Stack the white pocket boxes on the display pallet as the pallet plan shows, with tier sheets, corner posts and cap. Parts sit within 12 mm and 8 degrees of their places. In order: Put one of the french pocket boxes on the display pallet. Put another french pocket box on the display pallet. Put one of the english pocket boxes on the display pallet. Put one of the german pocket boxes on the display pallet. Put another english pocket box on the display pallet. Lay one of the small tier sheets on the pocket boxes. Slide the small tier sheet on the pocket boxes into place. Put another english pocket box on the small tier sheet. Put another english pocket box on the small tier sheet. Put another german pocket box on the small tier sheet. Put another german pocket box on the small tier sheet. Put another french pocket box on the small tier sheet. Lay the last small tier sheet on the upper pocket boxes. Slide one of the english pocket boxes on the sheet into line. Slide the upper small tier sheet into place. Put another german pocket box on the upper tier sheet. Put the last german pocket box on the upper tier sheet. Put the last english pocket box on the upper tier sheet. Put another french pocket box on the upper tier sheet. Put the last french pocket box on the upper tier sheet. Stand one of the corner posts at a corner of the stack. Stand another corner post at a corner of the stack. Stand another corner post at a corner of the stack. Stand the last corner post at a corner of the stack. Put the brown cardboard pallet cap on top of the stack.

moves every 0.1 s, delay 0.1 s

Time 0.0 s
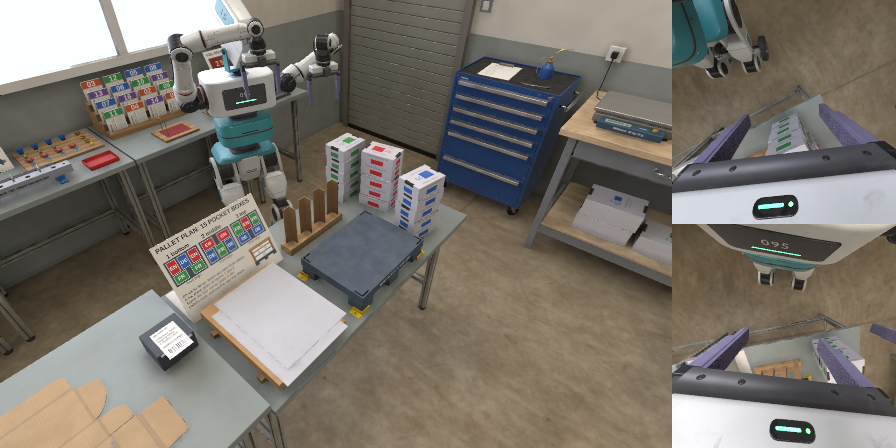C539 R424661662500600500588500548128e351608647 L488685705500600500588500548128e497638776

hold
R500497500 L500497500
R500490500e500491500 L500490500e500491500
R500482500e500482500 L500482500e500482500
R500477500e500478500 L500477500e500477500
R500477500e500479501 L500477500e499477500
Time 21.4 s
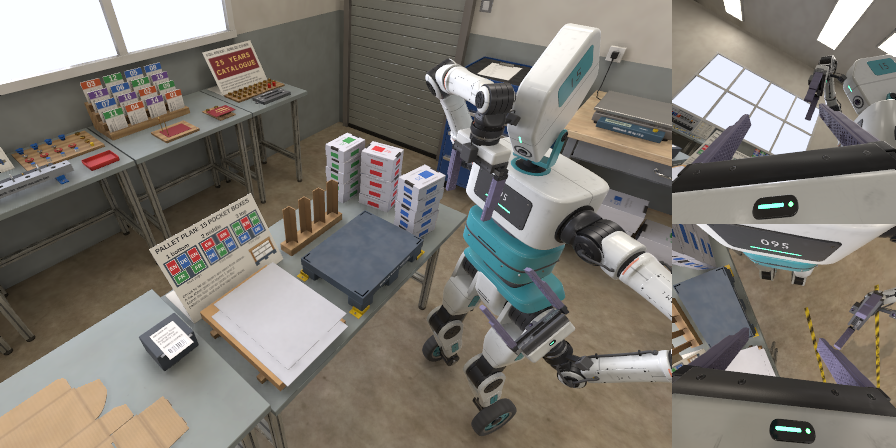C539 R584647447500600500539500408128e577595521 L600681401430439536571442540128e690665353

L506583477525484466500e506515505
L516580486522486468500e504512504
L523573494519488472500e505511504
L528565500516490475500e504510504
L527553503513492479500
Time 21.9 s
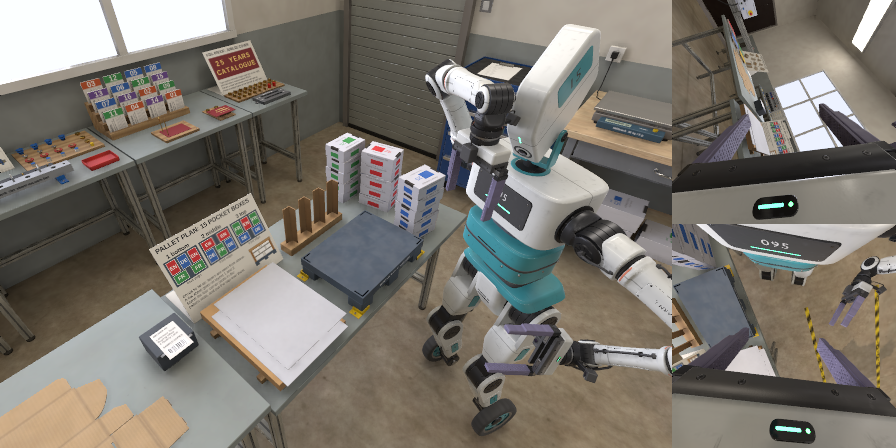C539 R584647447500600500539500408128e577595521 L603721391402482494516403517128e694674356

L523540505510494484500
L518528505507496488500
L511516503504497493500
L504506501502499497500
hold
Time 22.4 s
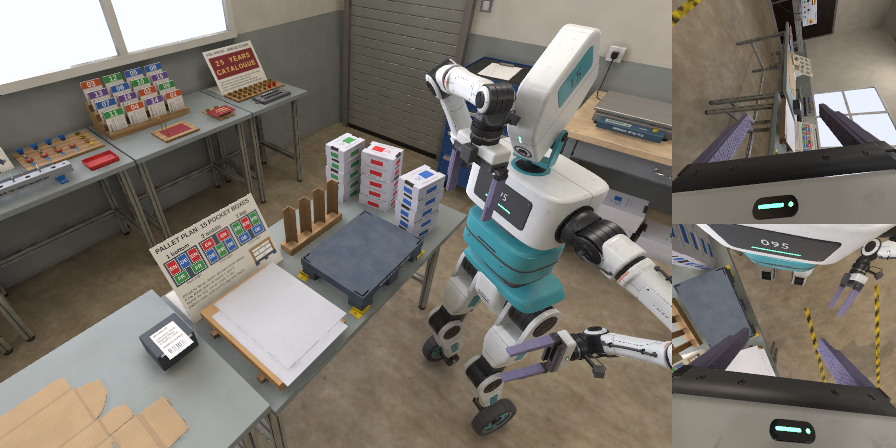C539 R584647447500600500539500408128e577595521 L616744392403517481484401497128e696677357

hold
hold
B506500492
B519500477
B533499460
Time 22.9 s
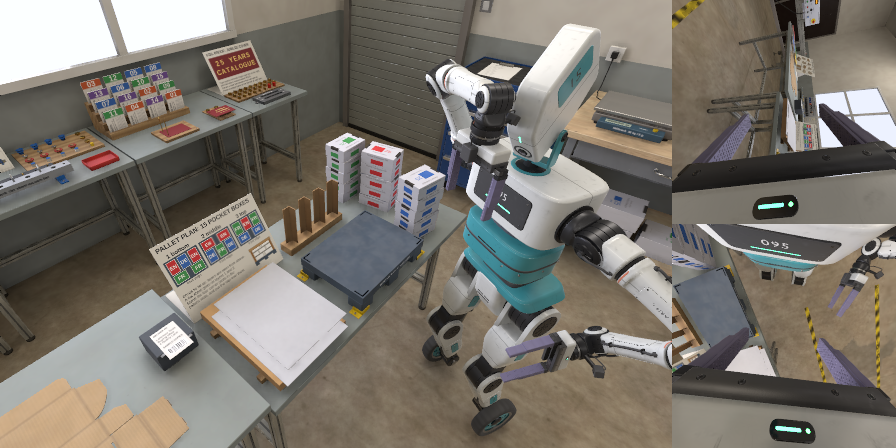C539 R584647448500600500538500408128e576595521 L615745393403517482483402497128e694677356

B543498447
R497501501 B550497438
L499500501 B552497435
B550497438
B544498446
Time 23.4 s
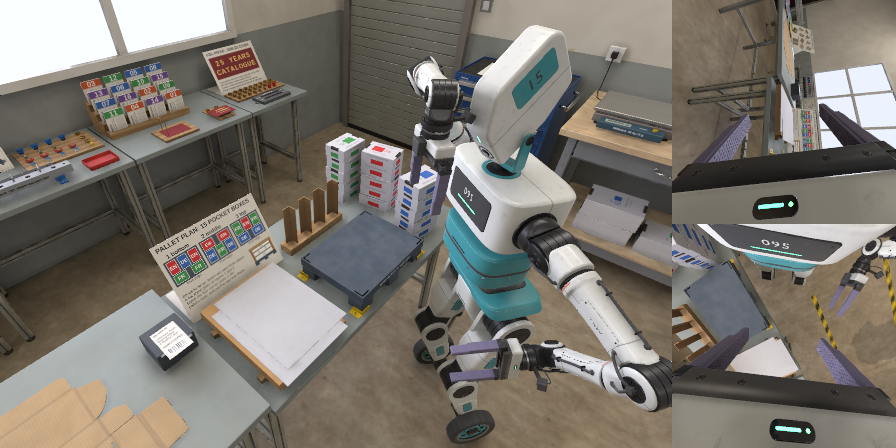C539 R554647455500600500519500402128e562595529 L574745394402518502482402500128e645677343

B534498457
B521499473
B508500491
R503499498 L503499499 B500500510
B498500524
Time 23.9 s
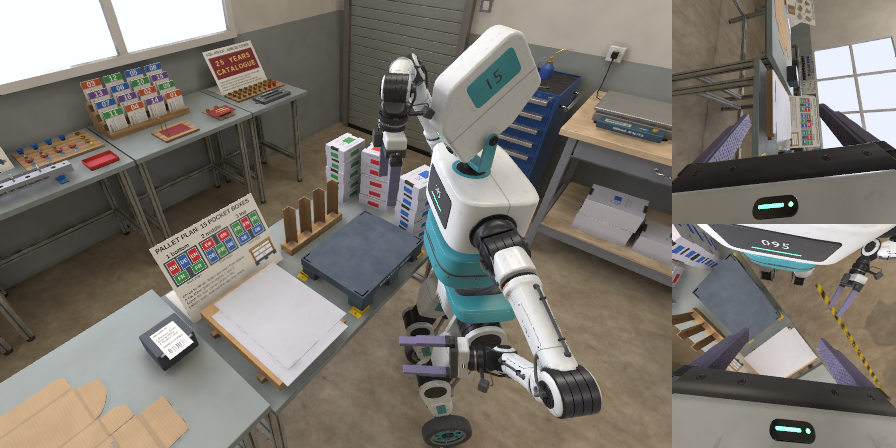C539 R535648464501600500505500400128e554595535 L547745401403518516482402503128e610677340

B499500527
B500500517
R499500501
hold
hold
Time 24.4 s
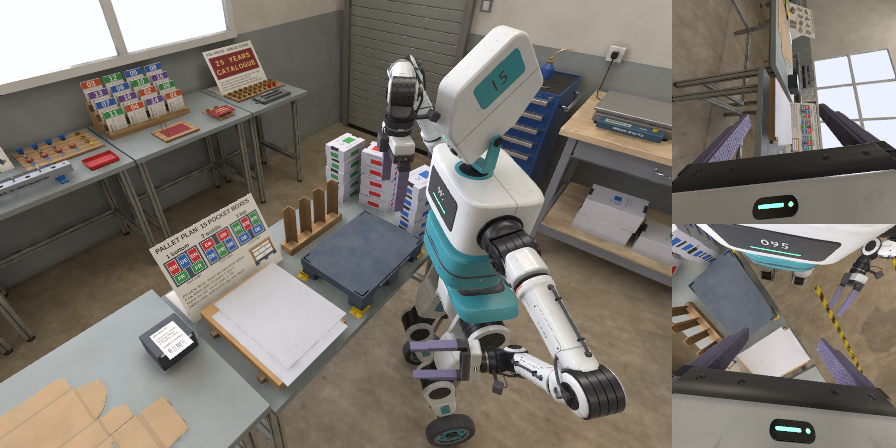C539 R538647458500600500512500401128e551595531 L553745396402518509482402502128e620676341

hold
hold
hold
hold
R496499502500501500500
R490497506499503501500
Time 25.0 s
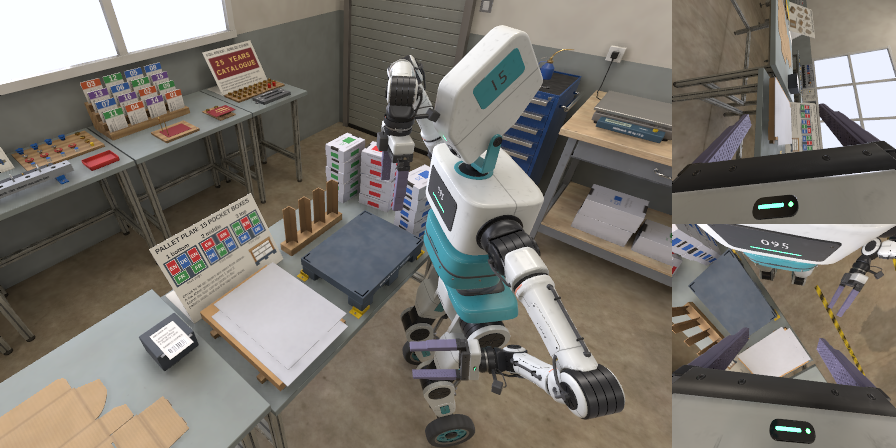C539 R537647459500600500511500401128e551595531 L553745397402518509483402502128e619677341

R481495512498506502500
R472493518497509502500
R463492525496512503500
R456492533496514503500
R451493543496517503500e490511533
